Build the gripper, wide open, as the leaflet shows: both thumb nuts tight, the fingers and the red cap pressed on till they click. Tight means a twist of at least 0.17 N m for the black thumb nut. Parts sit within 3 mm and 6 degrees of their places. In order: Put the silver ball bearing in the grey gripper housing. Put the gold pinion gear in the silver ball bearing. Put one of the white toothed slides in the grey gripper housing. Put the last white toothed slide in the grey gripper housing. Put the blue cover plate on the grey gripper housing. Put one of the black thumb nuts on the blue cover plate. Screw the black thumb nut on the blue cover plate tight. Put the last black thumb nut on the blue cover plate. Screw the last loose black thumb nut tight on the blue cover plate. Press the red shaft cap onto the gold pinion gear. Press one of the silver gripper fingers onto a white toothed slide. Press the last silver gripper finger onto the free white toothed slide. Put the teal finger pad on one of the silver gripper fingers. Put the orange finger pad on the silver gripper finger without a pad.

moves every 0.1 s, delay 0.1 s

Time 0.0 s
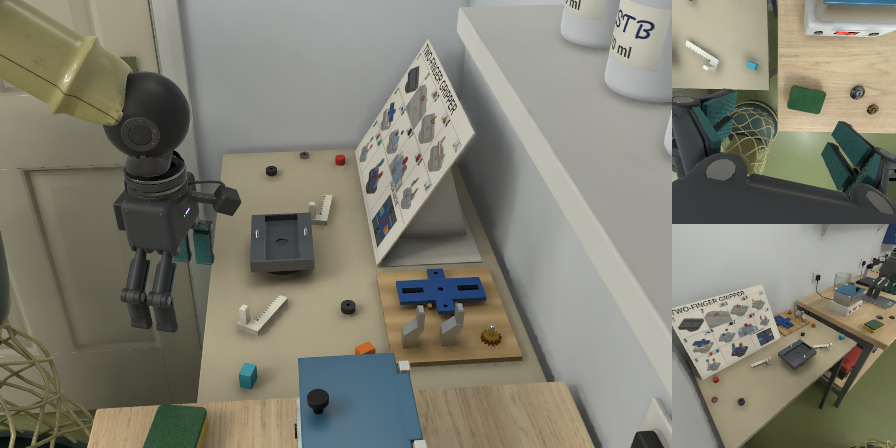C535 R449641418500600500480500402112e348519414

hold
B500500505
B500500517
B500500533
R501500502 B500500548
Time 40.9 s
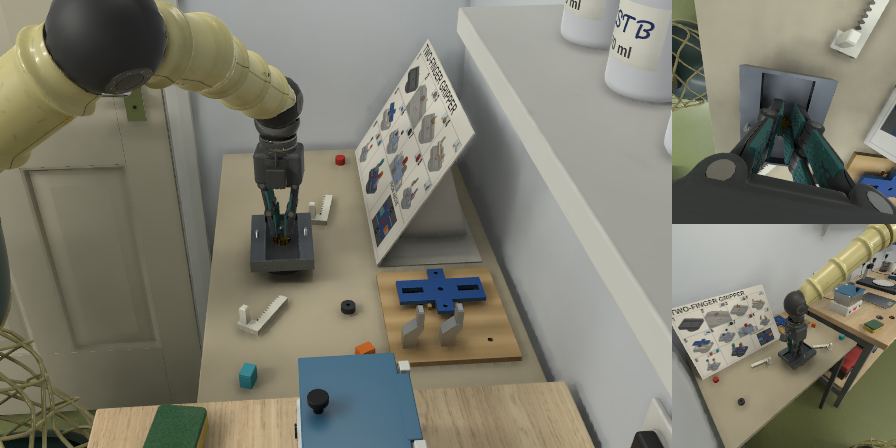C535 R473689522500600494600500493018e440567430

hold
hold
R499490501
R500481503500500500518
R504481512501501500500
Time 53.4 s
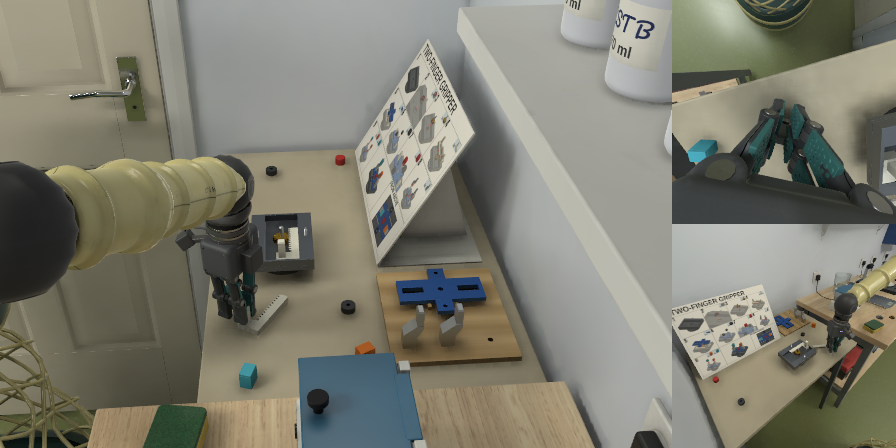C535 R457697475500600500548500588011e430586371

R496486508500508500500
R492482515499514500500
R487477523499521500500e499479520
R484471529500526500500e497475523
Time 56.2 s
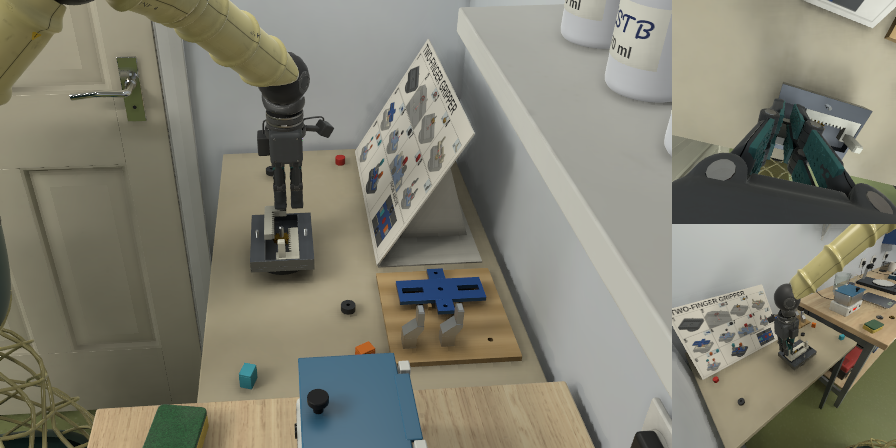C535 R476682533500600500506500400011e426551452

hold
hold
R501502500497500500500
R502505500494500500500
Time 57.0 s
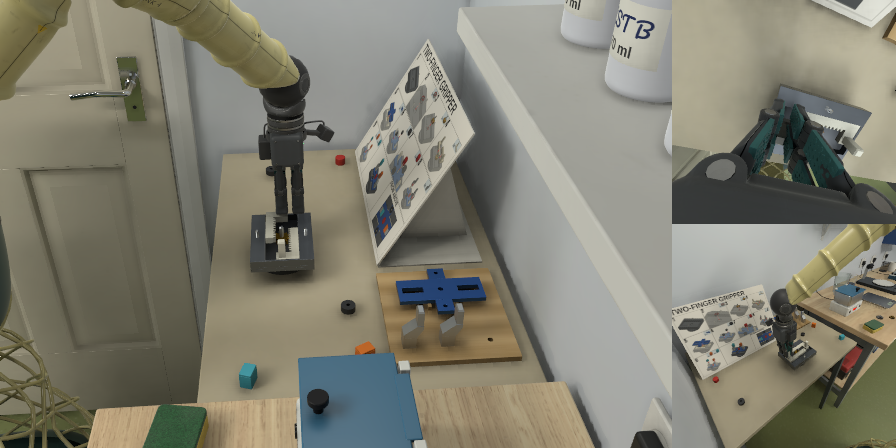C535 R476685533501600493506493400011e426552458

R498501501503500500500
R499502499506500501500
R501503497506500501500
R501504498504500500500
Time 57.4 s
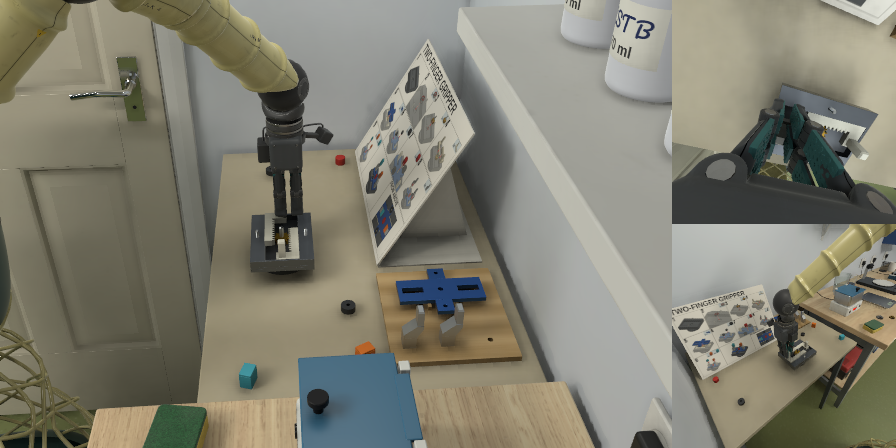C535 R476686533500600498507498400011e427552455

R500504501502500500500
R499503502
hold
R500502500
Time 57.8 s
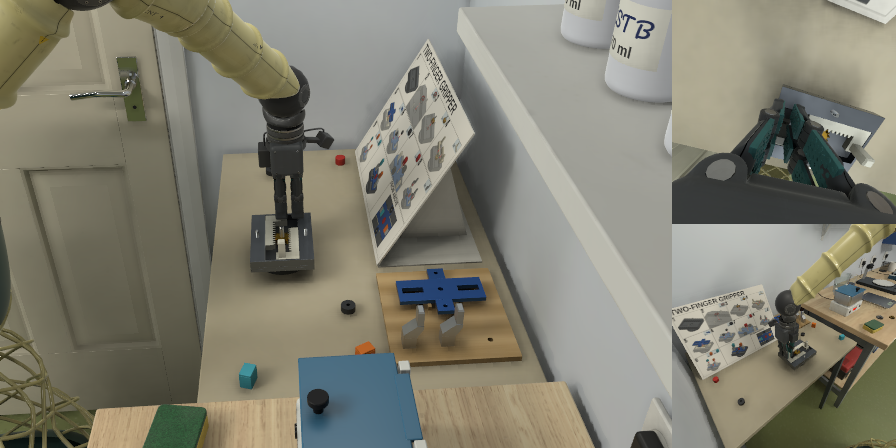C535 R476687533500600501507501400011e428553453

hold
hold
R500500500
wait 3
R500500500500500500514
R500500500500500500511
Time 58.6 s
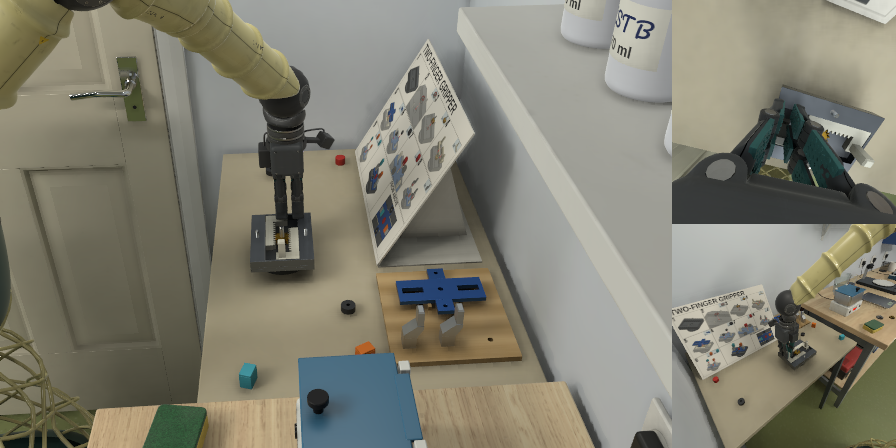C535 R476687533500600501506501400011e428553453

hold
hold
hold
hold
R499489500
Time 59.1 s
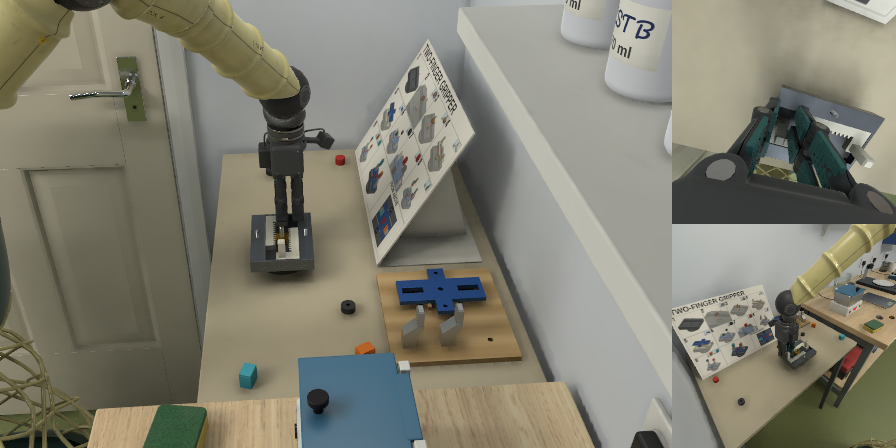C535 R476687533500600501506501400022e428553453

R501480499500500500540
R511479490500500500540
R523484479499500500540
R534490471500500500536e509507474
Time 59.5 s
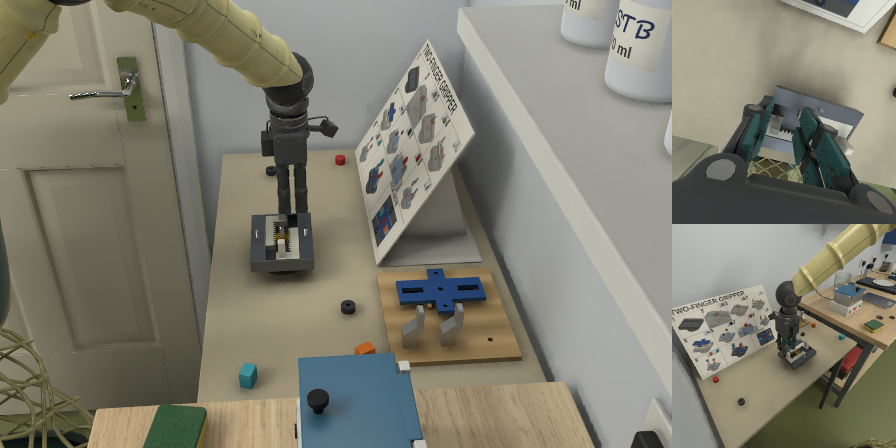C535 R481679528500600501507501400059e426551447

R539494469500500500500e513512473
R540498467e513514477
R540502467e513514479
R540505467e514516481
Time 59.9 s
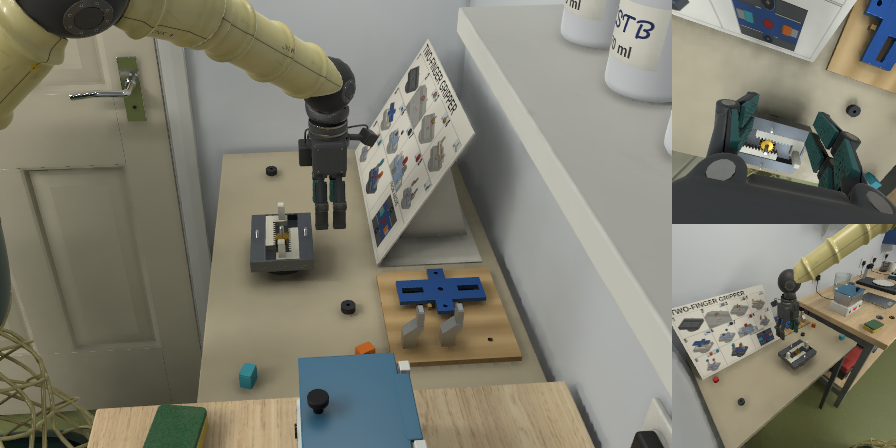C535 R499678514500600501507501400072e432557436

R540506468e513516484
R539508468e514518486
R539510469e514520487
R538513469e515522488
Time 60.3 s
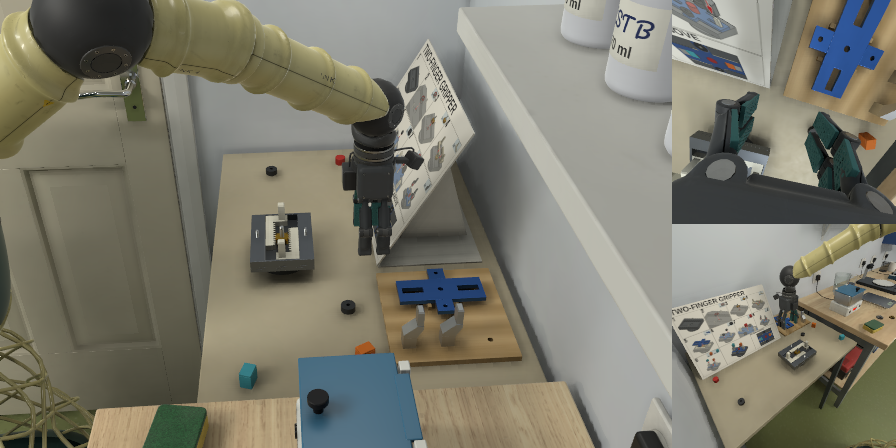C535 R514681501499600501507501400072e437563430

R536515471e515522490
R530513476499500499500e513519493
R521512483
R511510492
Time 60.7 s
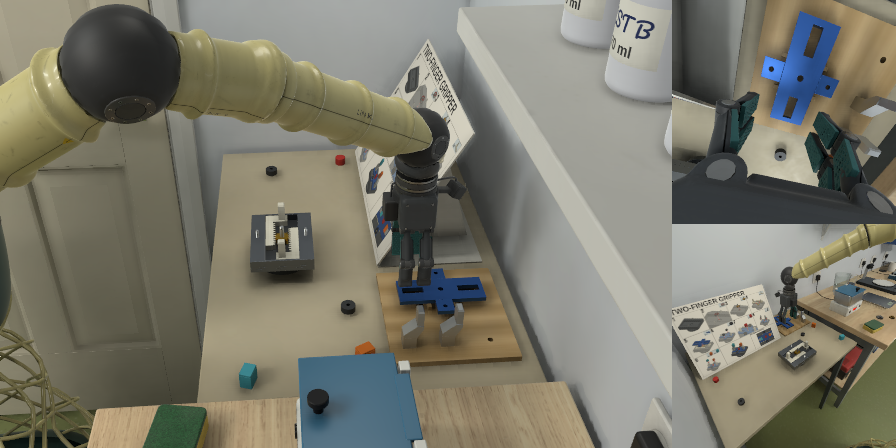C535 R530688488499600500507500400072e444574425

R503508498
R499505500
hold
R500500501
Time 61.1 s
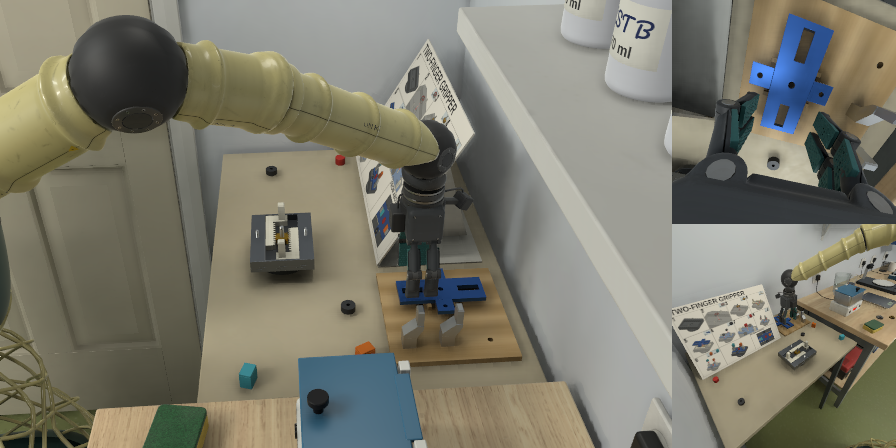C535 R531690487500600500507500400072e445575425

hold
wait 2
R498507501
R498515501
R499517501
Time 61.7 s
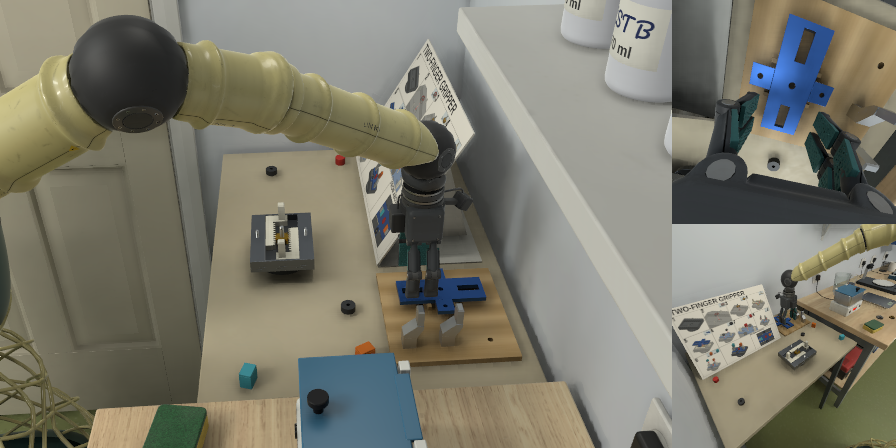C535 R530692488500600500507500400072e446577426

R499513500
R499506500
hold
hold
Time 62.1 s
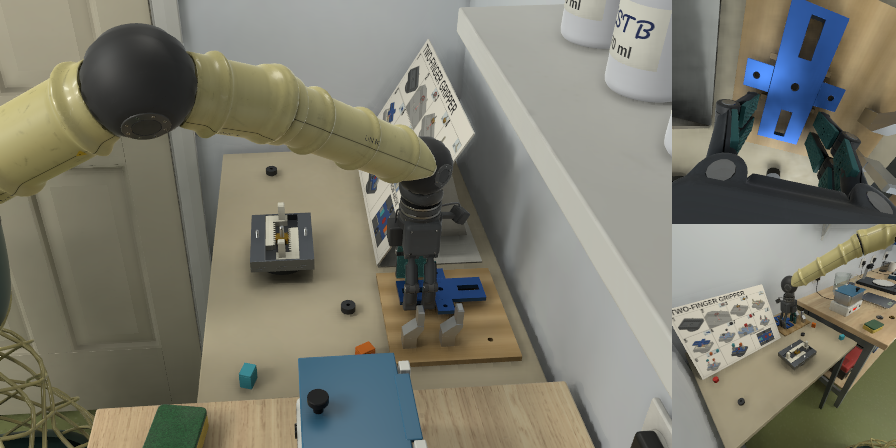C535 R530697488500600500507500400072e447578426

R500500500500500500460
R500500500500500500460
R500500500500500500460
R500500500500500500460
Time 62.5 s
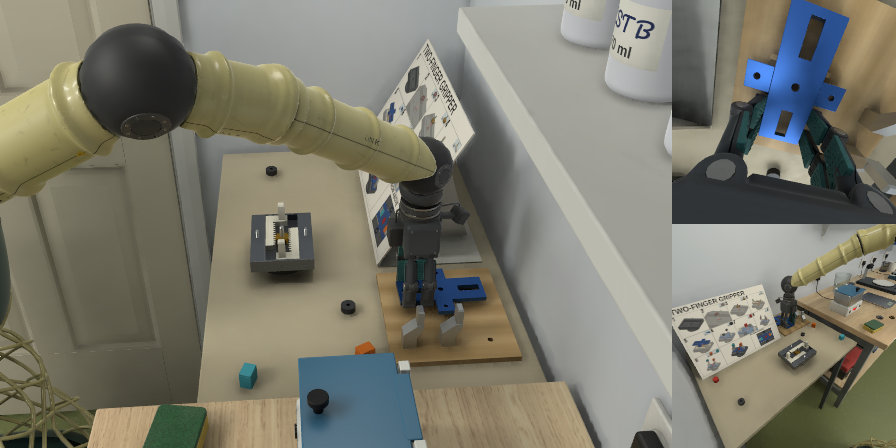C535 R530697488500600500507500400054e447578426

R500500500500500500490
R500500500500500500490
R500500500500500500490
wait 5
R499496500
R497491500500498500500
R490487499500493500500
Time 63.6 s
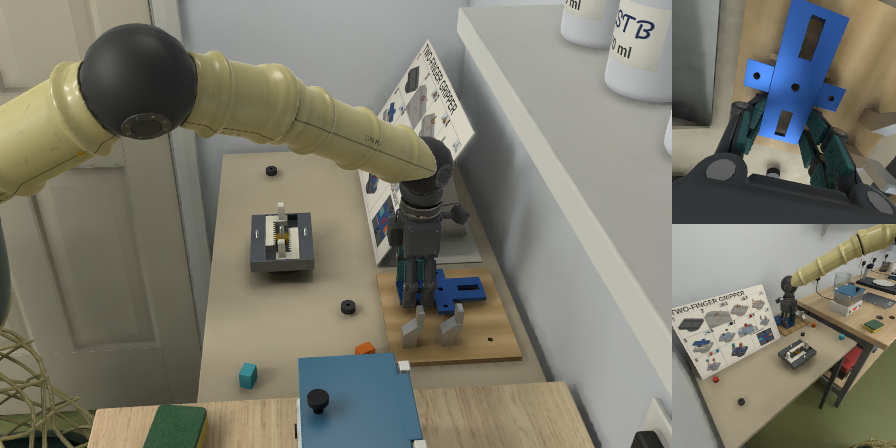C535 R530697488500600500507500400054e447578426

R481485497500488500500e490488483
R470482495500480500500e486484475
R462480495500475500500e482481471
R458479498500472500500
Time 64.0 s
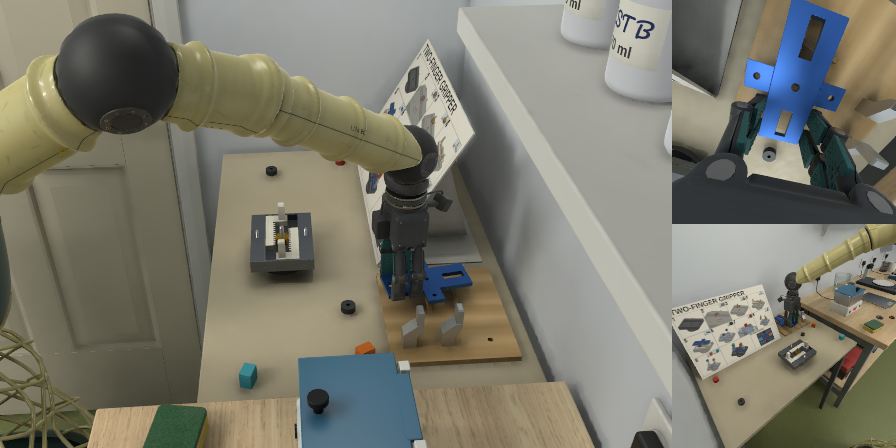C535 R522691486500600500526500403054e442573419

R457479501500470500500
R459481503500470501500
R461484506500471501500e488493479
R463487512500471501500e491496484
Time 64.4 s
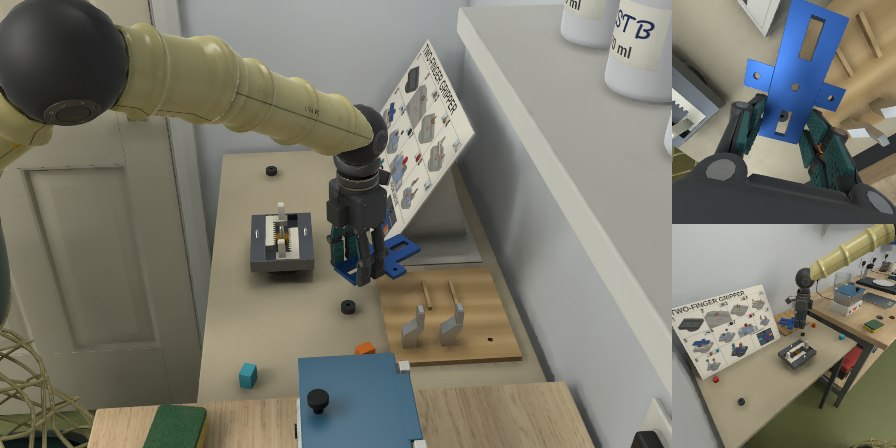C535 R501681487500600500569500428054e433564406

R464488517500471501500e494497490
R466491523500470500500e498499497
R468494527500471500500e501501502
R470495528500472501500
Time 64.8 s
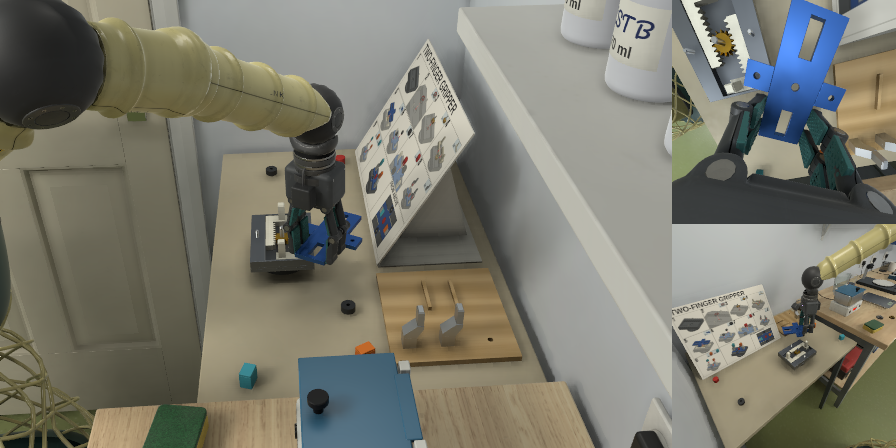C535 R486677495501600500594499466054e431563404

R473496528500473501500
R478499523501478500500
R483502517501485500500
R491505509501492501500
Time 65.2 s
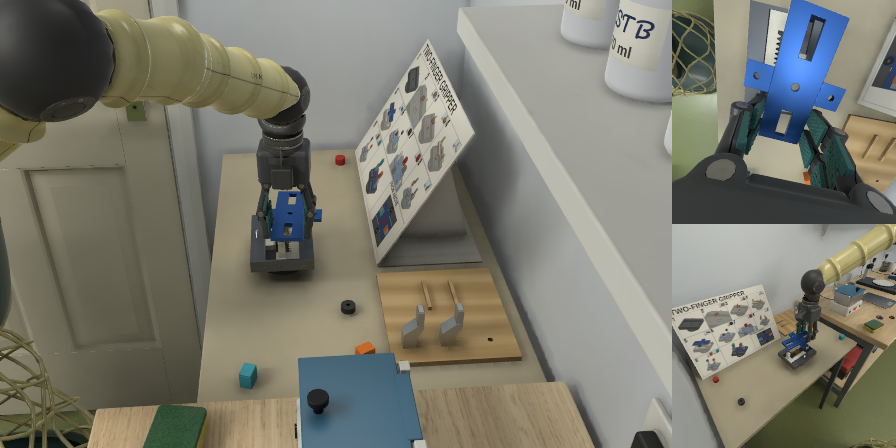C535 R475676506501600500600499502054e433563408

R497508503
R500506501
hold
hold
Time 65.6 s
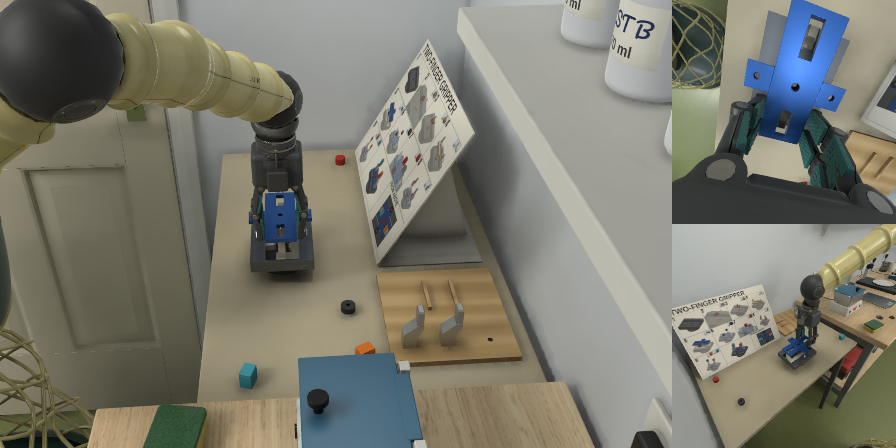C535 R474679507500600500600500506054e434565409

hold
R500500500
R500502500e502503498
R500504499e503504498
R500505499e502502500
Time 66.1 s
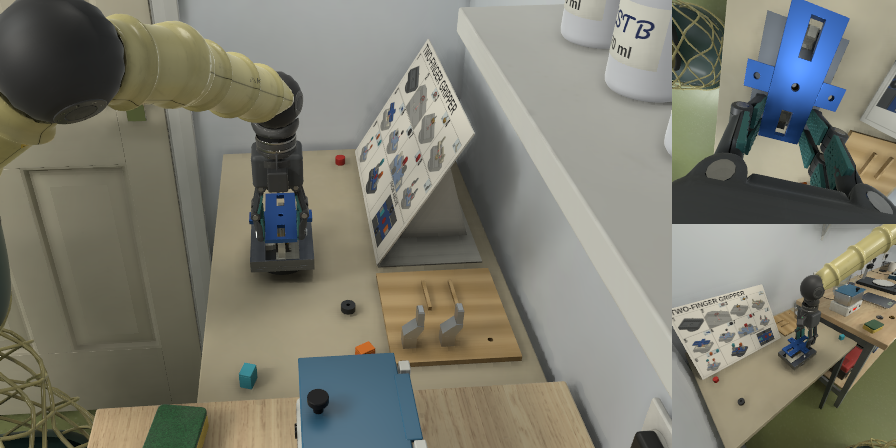C535 R474679507500600500600500506054e434565409

R500504500e502502501
R499504501e502502501
R499504501e502502501
R500505500e502502501
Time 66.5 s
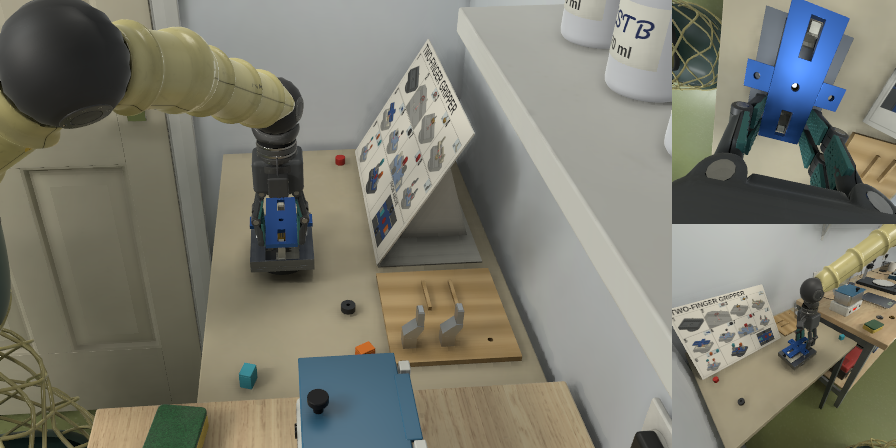C535 R474682507500600500600500506054e436566410

R499505500e501502501
R499505501e501502501
R499504501e502502501
R499504500e502502500
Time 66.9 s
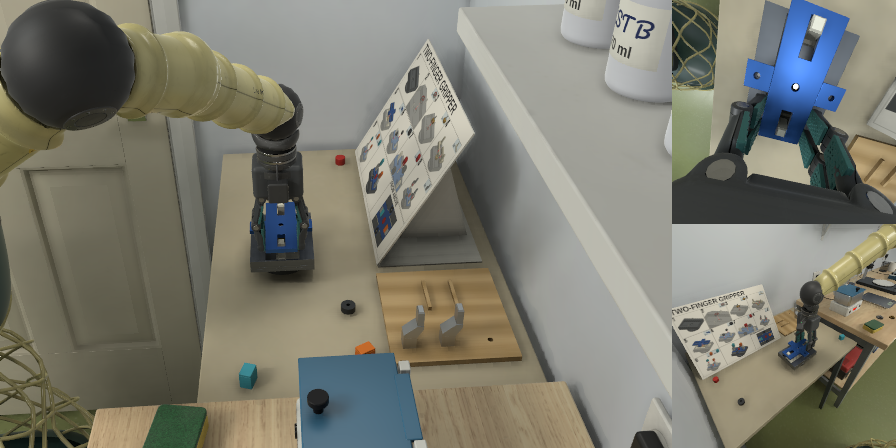C535 R474685507500600500600500506054e436567410

R500505500e502502500
R500505500e502503501
R500504500e501502501
R500504500e502503501
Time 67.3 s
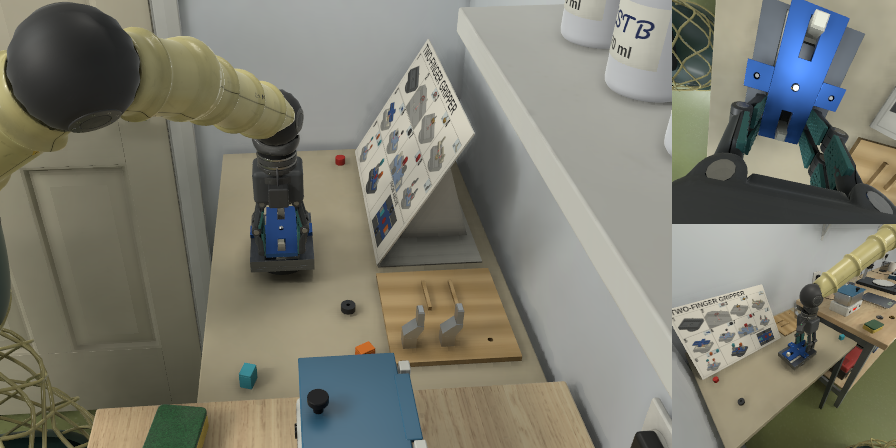C535 R474687507500600500600500506054e437568411

R500504500e502502501
R500503500e501501500
Re500501500
R500499500
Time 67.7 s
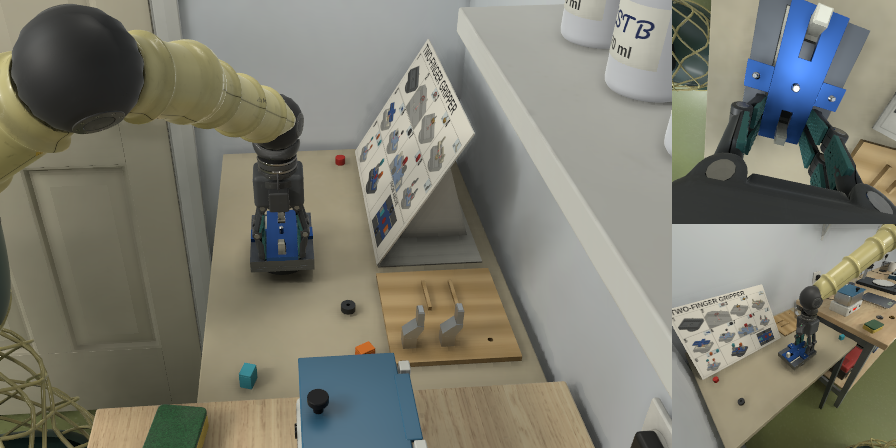C535 R474688507500600500600500506054e437568411

hold
hold
hold
hold
hold
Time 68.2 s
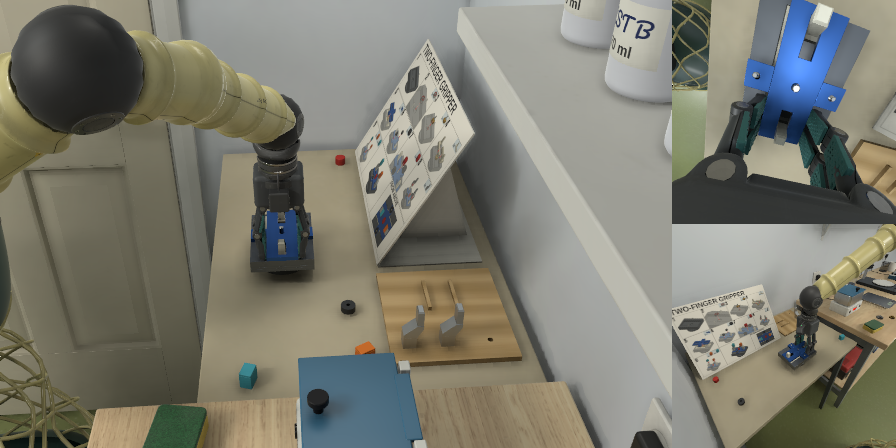C535 R474688507500600500600500506054e437568411

R499500500500500500514
R499500500500500500509
hold
hold
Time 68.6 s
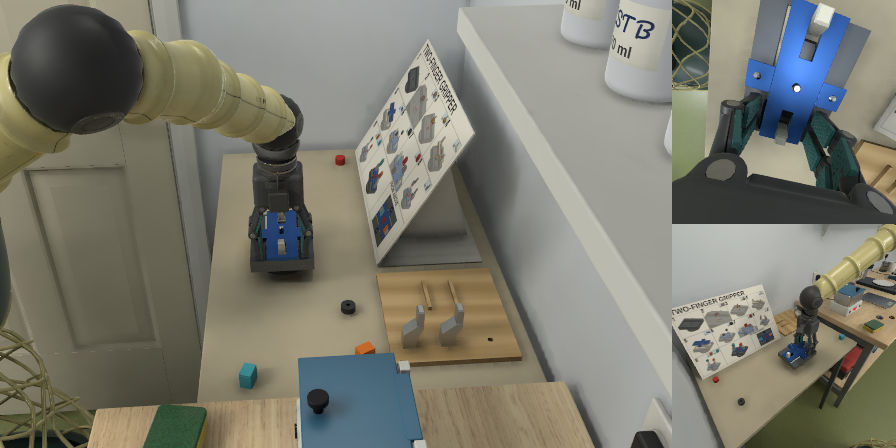C535 R474688507500600500600500506064e437568411

hold
hold
R500495500
R502491499500499500500
R505489496500496499500
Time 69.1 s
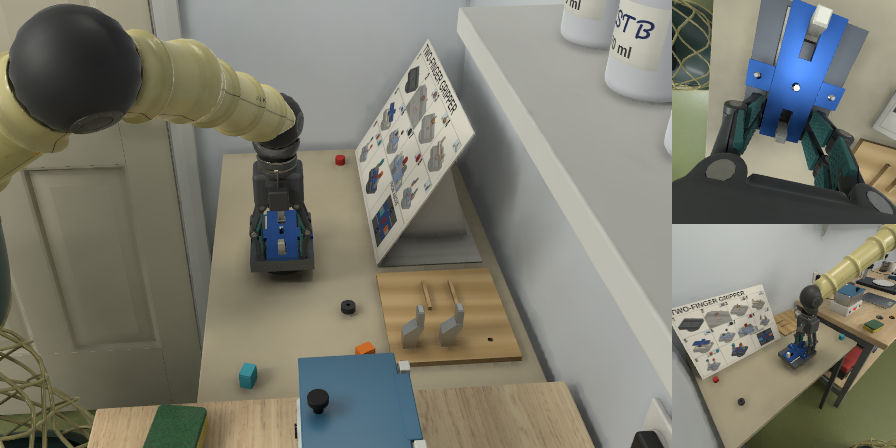C535 R474686507500600500600500507063e437568410

R509489493500492500479
R514486488500488500500
R519484484500485500500
R520487482500483500500
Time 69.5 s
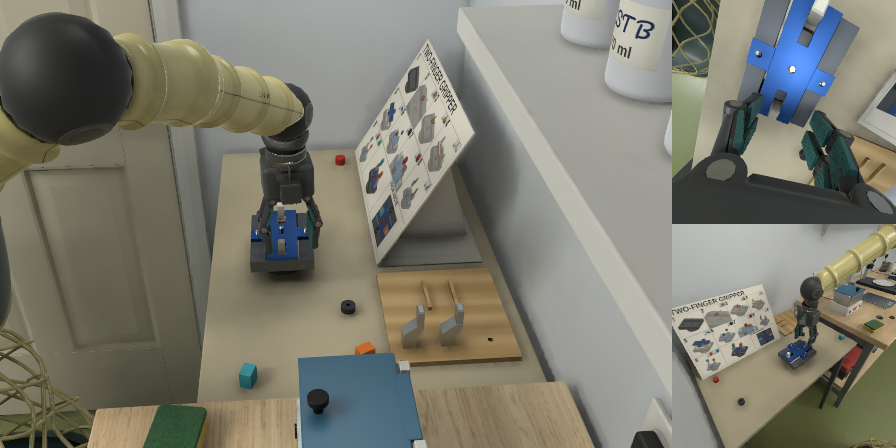C535 R480680502500600500597500524063e436569404

R521493481500482500500e503514480
R522498481500482500500e504516481
R522500482500483500500e504515484
R522505481499483499500e504516486
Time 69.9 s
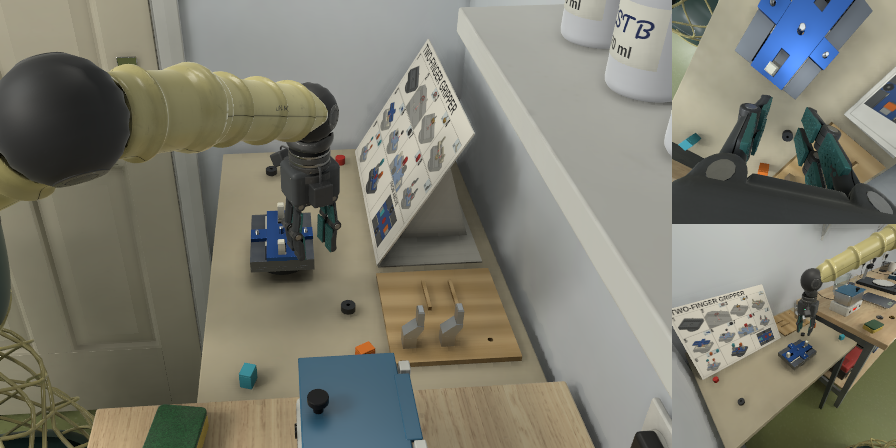C535 R490679493499600501587500549042e437576395

R521511481499482499500
R521520482500483500500
R521527483500484500500
R516527486500487500500
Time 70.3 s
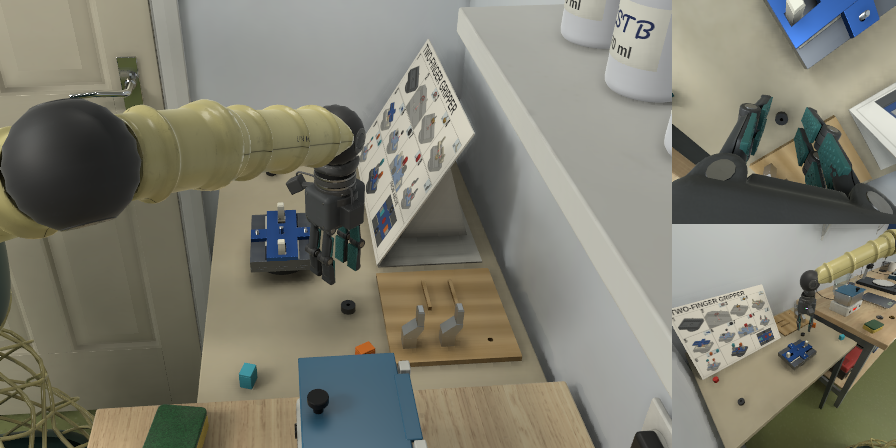C535 R499687485499600500571500570042e440584391

R511521490500491499500
R505514495500495499500e505511498
R501509499e503507498
R499506501
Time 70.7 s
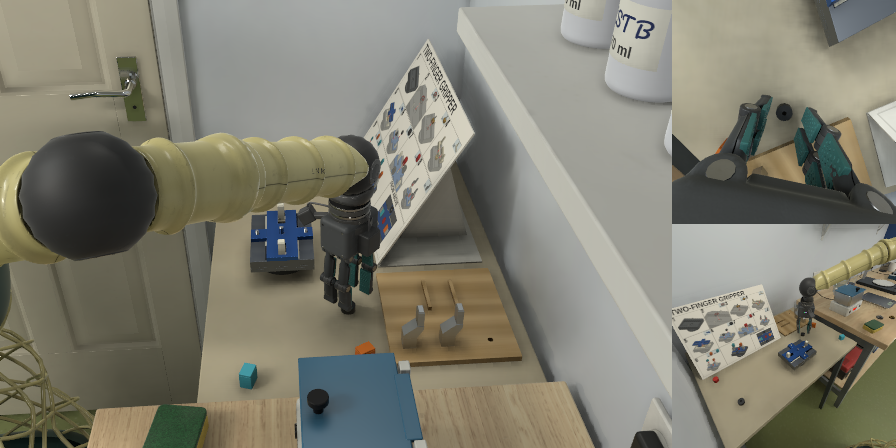C535 R502694482500600500564500577042e442589389

R499502501
hold
hold
R500505500500502500500
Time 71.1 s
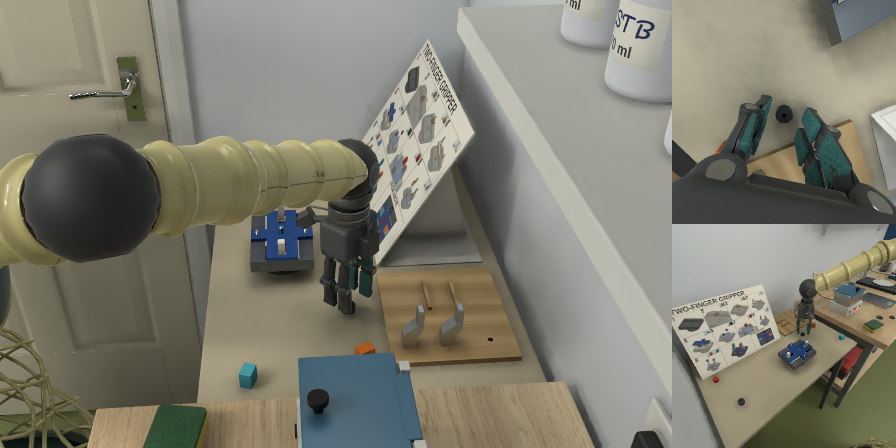C535 R502695482500600500564500577042e442590389

R501512500500504500500
R501513500
R500511501
R499506501
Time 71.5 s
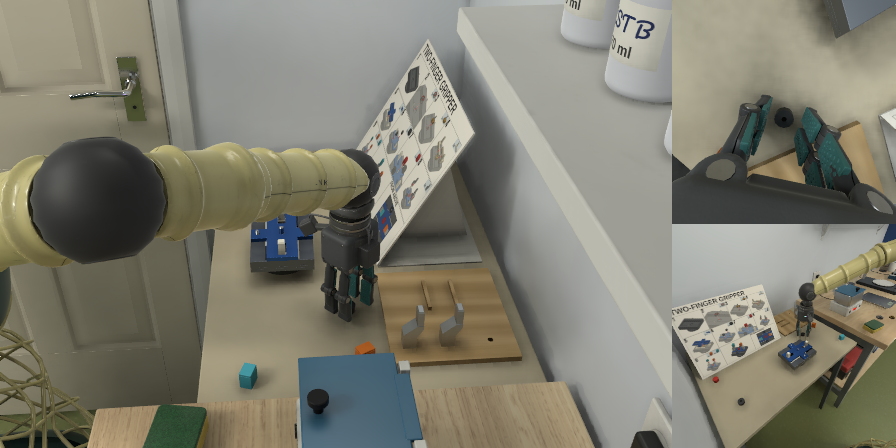C535 R503700482500600500567500574042e444591391

hold
hold
R500500500500500500460
R500500500500500500460
R500500500500500500460
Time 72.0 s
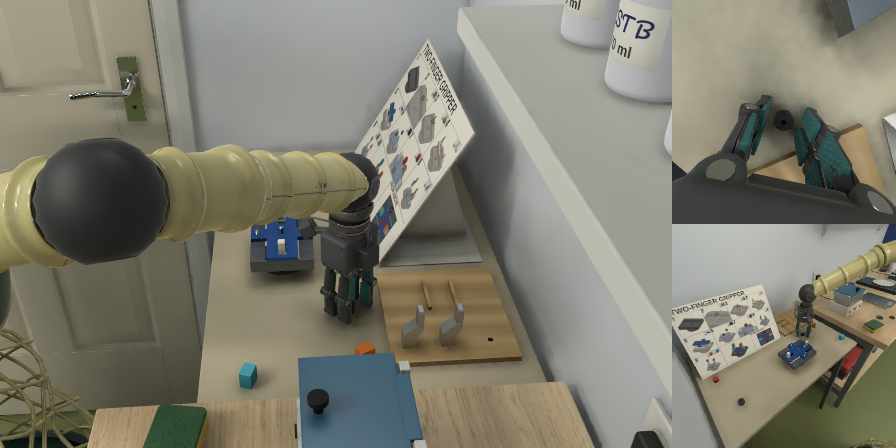C535 R502701482500600500567500574034e444591391

hold
hold
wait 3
R499495502
R500490504500499500500
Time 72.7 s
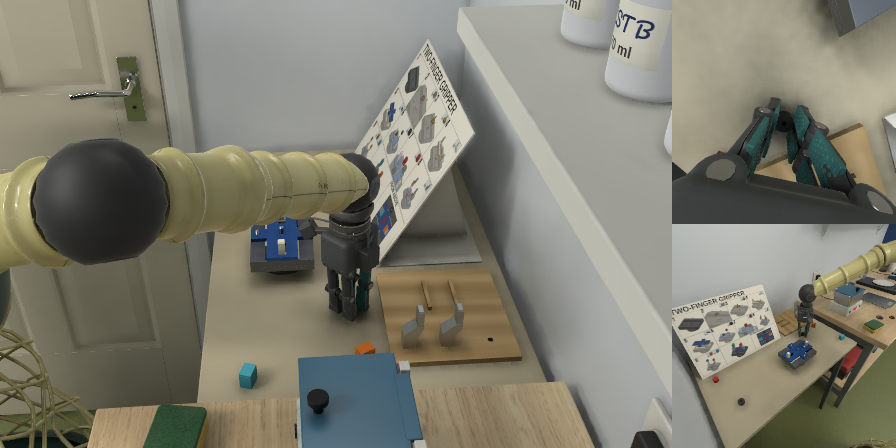C535 R502700482500600500567500574020e444591391

R502486513500495500500e502498507
R504484523500491500500e505498514
R505480533499487500500e508497523
R505475540500483500500
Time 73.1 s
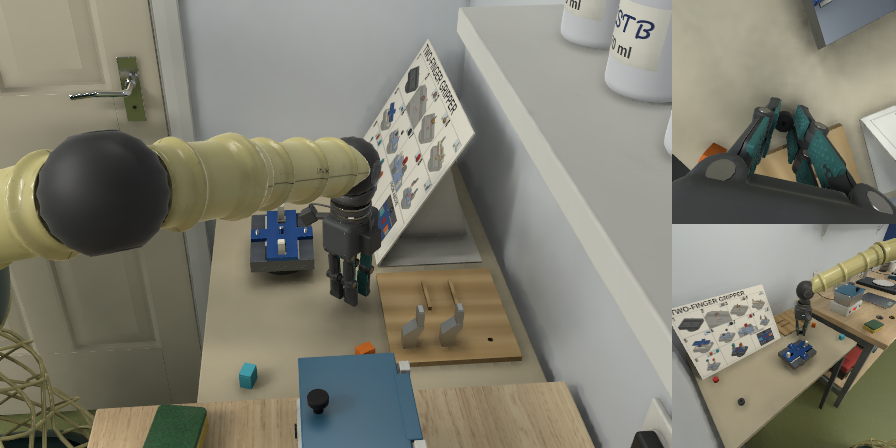C535 R504694489500600500559500580020e446590397

R498476539500482500500
R491479536500482499500
R485482533500481499500e503496517
R479485529500481500500
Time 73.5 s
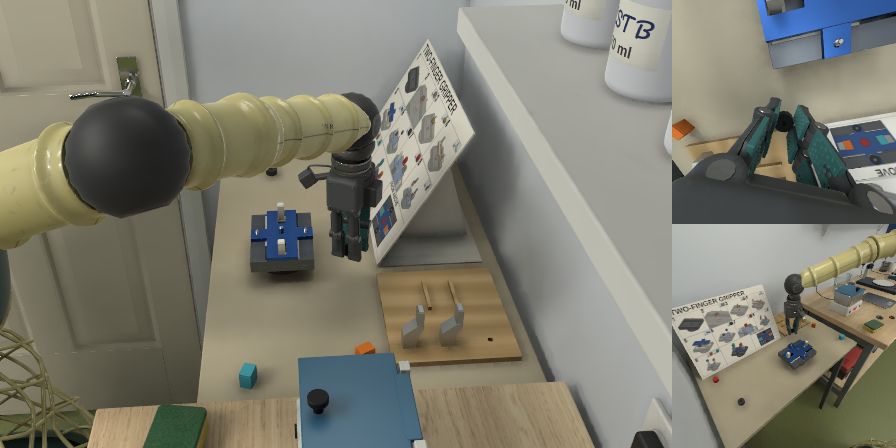C535 R503685504500600500538500592020e447587406

R471488525501482501500
R465489521501483501500
R468494516500485500500
R476499512500489500500e500499503
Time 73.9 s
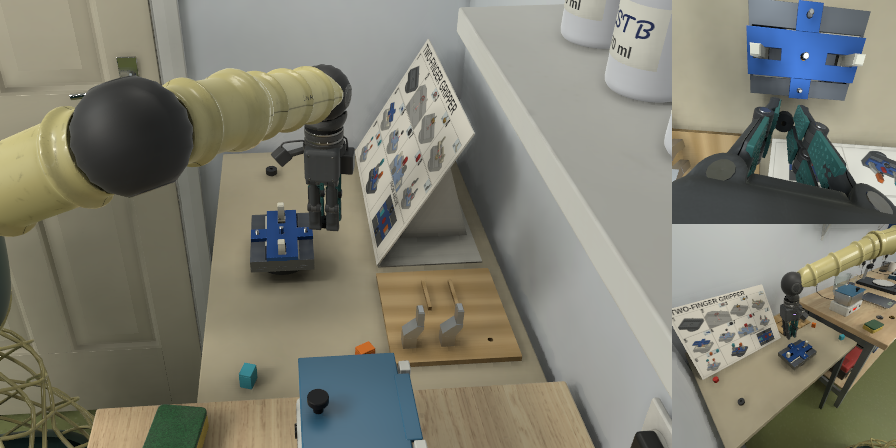C535 R489679517500600500508500600020e447583411

R487505507500494501500
R495509502
R498506500
R499502500
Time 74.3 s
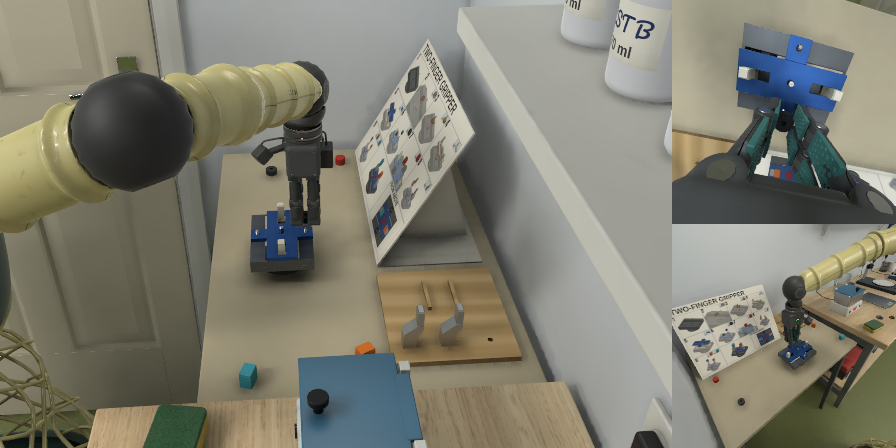C535 R484681519500600500500500600020e448585411

hold
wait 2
R500503500
R500505500
R500506500
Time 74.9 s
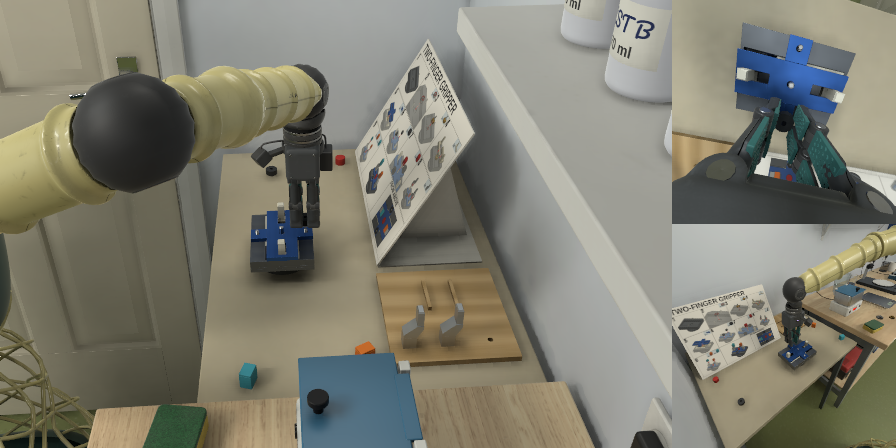C535 R484682519500600500500500600020e448585411

R500505500
R499504500
R499503500500503500500
R500502501500521499500e498495503
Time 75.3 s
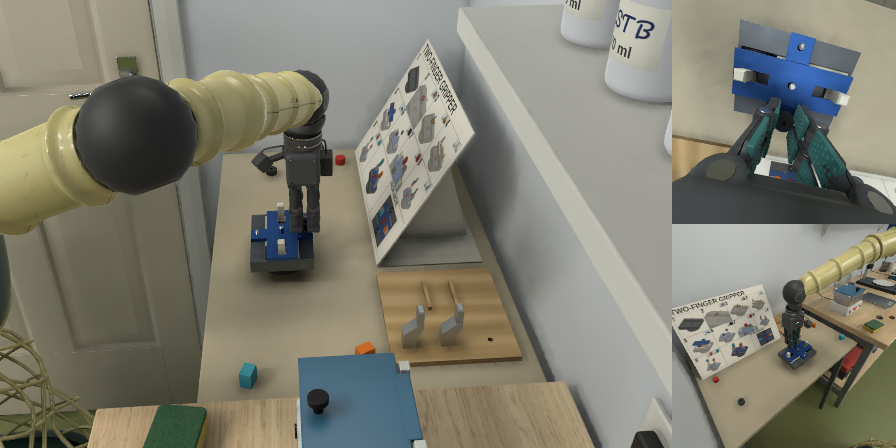C535 R484684519500600500501500600020e448586412

R500501501500541499500
R500501500500549500500
R500501500500551500500e492481511
R500501500500550500500
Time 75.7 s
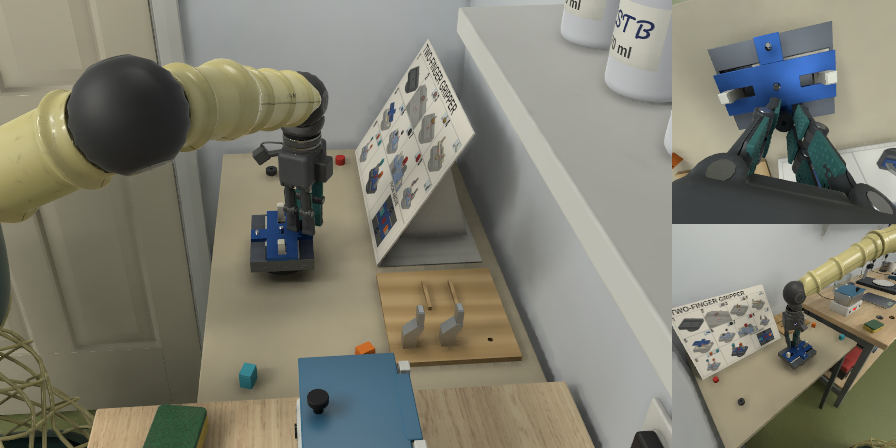C535 R484684519500600500550500587020e446580415

R500501500500550500500e491480514
R500501500499551500500
R500501500499551500500e489479518
R500501500499550500500
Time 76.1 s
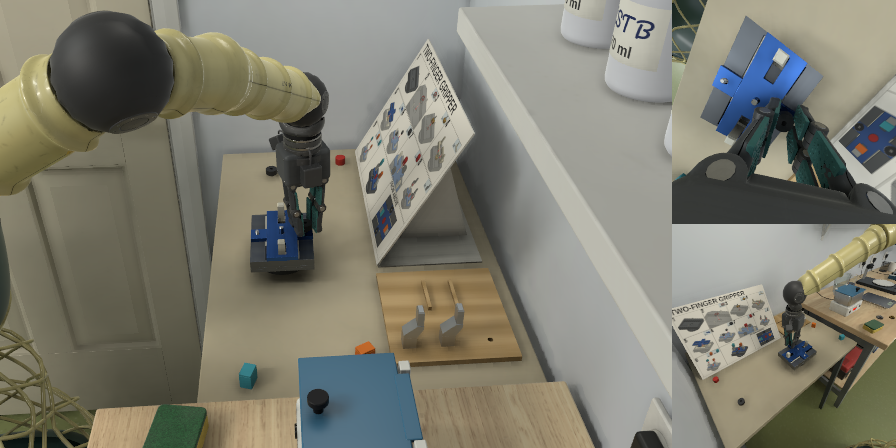C535 R484684519500600500599500517020e441569423

R500501500500550500500
R499501500499550500500e486479523
R499501500499550500500
R499501500500550500500
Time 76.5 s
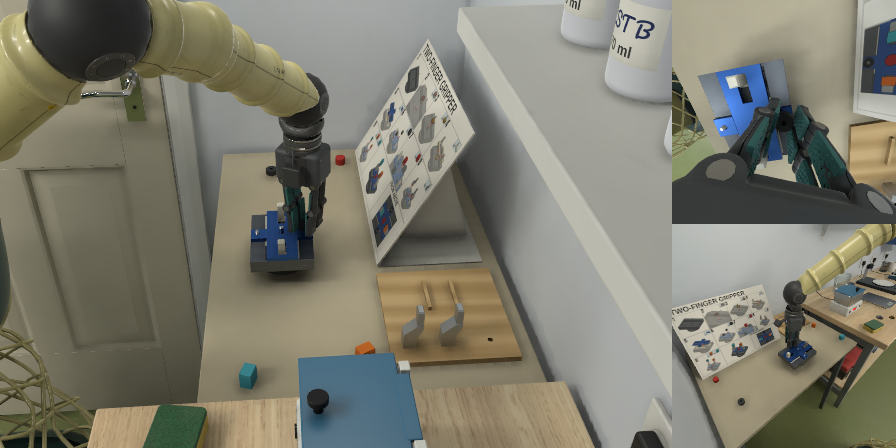C535 R484685519500600500582500443020e434560432

R499501500499551500500e483480529
R499501500499550500500
R499501500500550500500
R499501501499550500500
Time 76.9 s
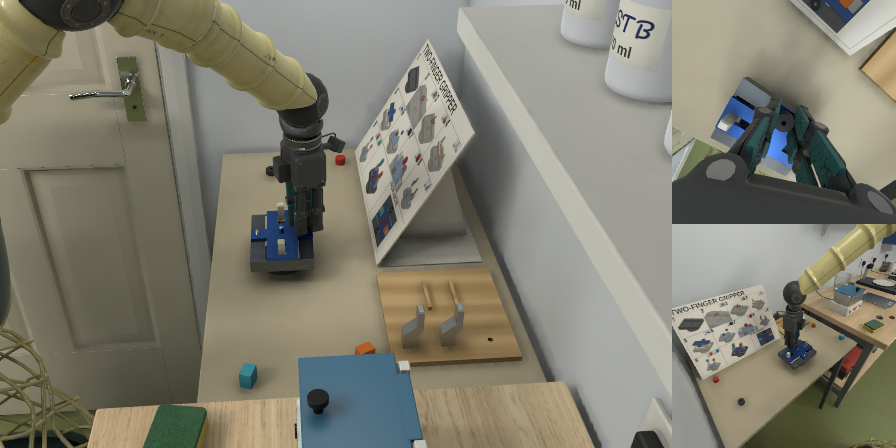C535 R484685519500600501528501404020e429553441

R499501501499550500500e481486535
R499501501499550500500
R499500501500551500500
R499500501500551500500
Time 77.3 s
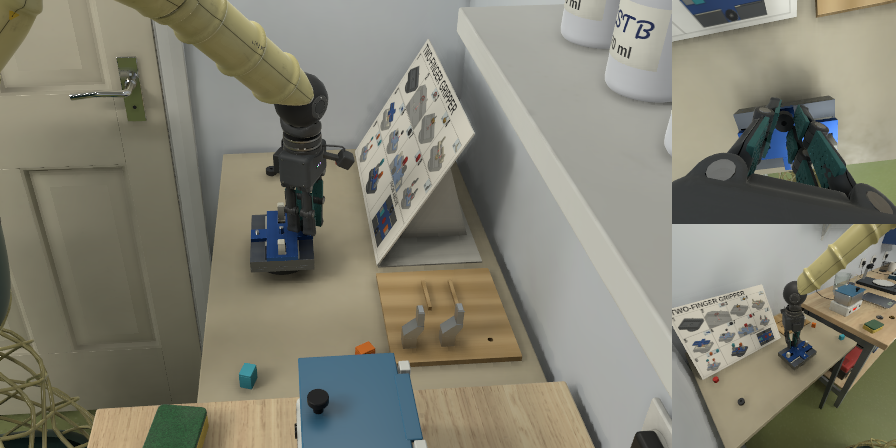C535 R484685519500600501445501417020e418545460

R499500501499546500500e482494534
R500500501499528500500
hold
R500500501500501500500
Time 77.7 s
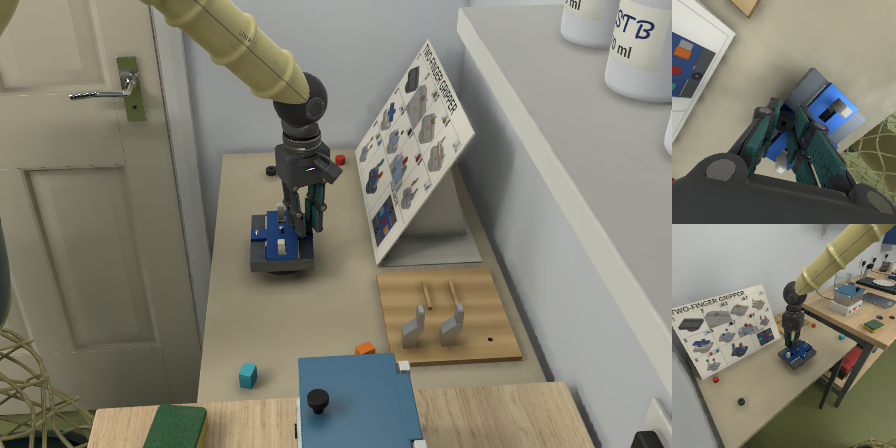C535 R484685519500600500409500458020e413543470

hold
R500500501500500500514
R500500501500500500510
hold
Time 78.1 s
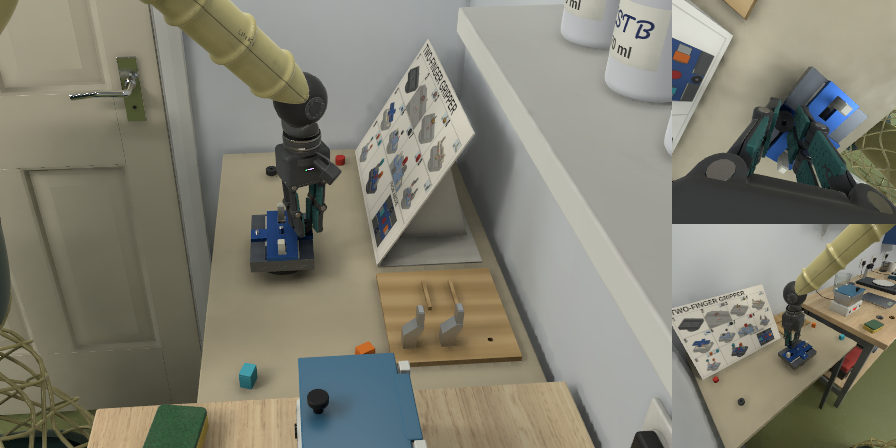C535 R484685519500600500409500458030e413543470

hold
R499500500500496500500
R499500500500477500500
R500500500500457500500
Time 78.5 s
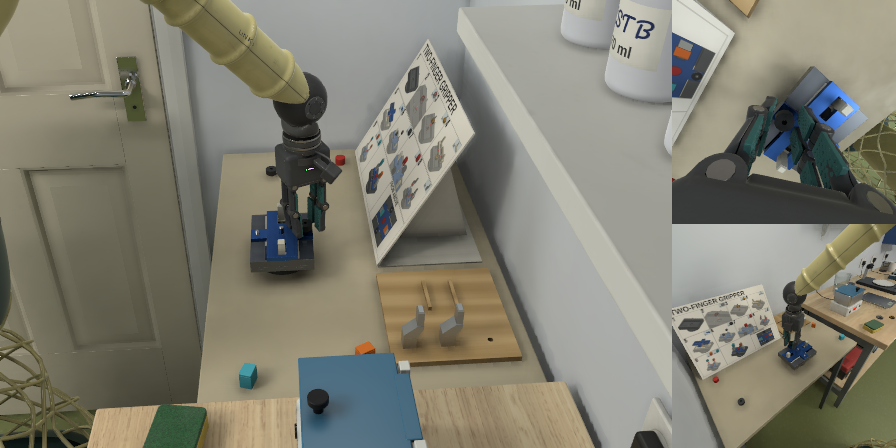C535 R484685519500600500417500445030e414544467

R500500500500448501500
R500500500500447500500e523512461
R500501500500447500500
R500500500500447500500
